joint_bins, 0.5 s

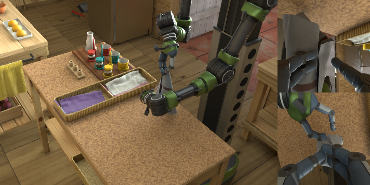R joints -30 -2 133 30 -92 133, 402 24 307, 22 9 -97, -7 -99 -10, 0, tips 0 -3 142, 12 4 145, -12 3 144. L joints -4 17 68 68 -96 149, 443 20 172, -71 -48 -51, 53 -85 6, 25, tips 0 22 146, 12 -21 147, -12 -20 147. Torso joints 756. Base. Camera 1273 999 1183, -47 -63 -61, -82 57 3

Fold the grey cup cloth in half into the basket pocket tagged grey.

128 128 128 128 128 128 0 128 128 128 128 128 128 128 128 128 121 124 133 129 134 131 46 128 127 128 128 129 128 128 129 128 128 128 128 128
